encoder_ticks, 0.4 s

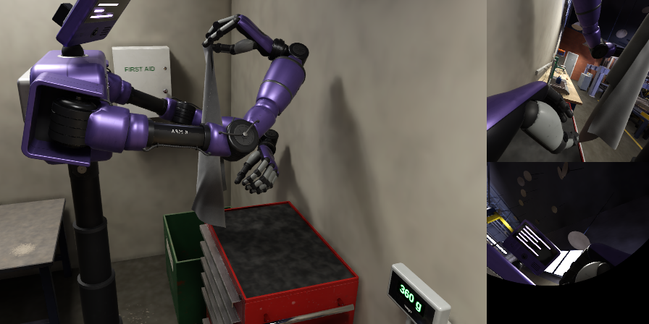R joints 75 -2 -38 63 163 -99 -55, 526 48 893, -85 41 -33, -34 6 94, 0, tips 24 76 217, 38 91 221, 7 87 218, -22 88 213, -48 92 191. L joints 63 18 -72 44 136 -91 -43, 684 92 282, -80 -31 -52, -26 95 -17, 44, tips 26 -47 218, 36 -117 219, 7 -117 219, -22 -118 213, -48 -121 191. Torso joints 793. Camera 160 -1558 1049, 28 89 -36, 95 -30 1
2898,2023,1616,2763,3901,917,1418,0,24,76,217,38,91,221,7,87,218,-22,88,213,-48,92,191,2761,2258,1228,2548,3599,1007,1562,44,26,-47,218,36,-117,219,7,-117,219,-22,-118,213,-48,-121,191,793

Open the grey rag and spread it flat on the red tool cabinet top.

2897,2022,1616,2764,3902,917,1418,0,30,105,205,35,70,212,8,81,215,-22,88,213,-48,93,191,2756,2292,1202,2625,3615,1041,1572,40,27,-51,218,37,-117,219,7,-116,219,-22,-116,213,-48,-119,191,794
